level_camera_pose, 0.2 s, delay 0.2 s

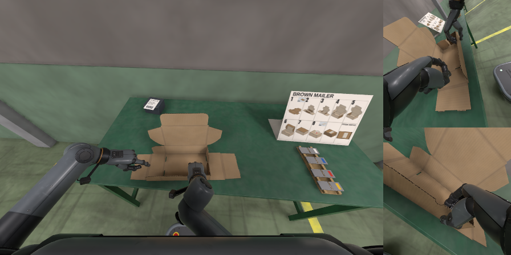R 6 608 224, 0 100 7, -1 -7 100, 17, tips 17 28 124, 25 60 125, 6 63 124, -14 62 121. L -266 570 250, 9 100 3, -93 9 -35, 0, tips 35 -77 94, 30 -110 120, 6 -40 65, -13 -37 59. Base. Head 0 49. Camera 667, 0 75 66, 100 0 0
R501652306500600507499493600017t500500500i500500500m500500500r500500500 L434642313509600503407509465000t500500500i500500500m500500500r500500500 B500500500 E500500

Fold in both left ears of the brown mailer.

R501652306500600507498493600002t500508500i499492500m500492500r500492500 Lt500500501i500501500m500500501r500500501 E499500
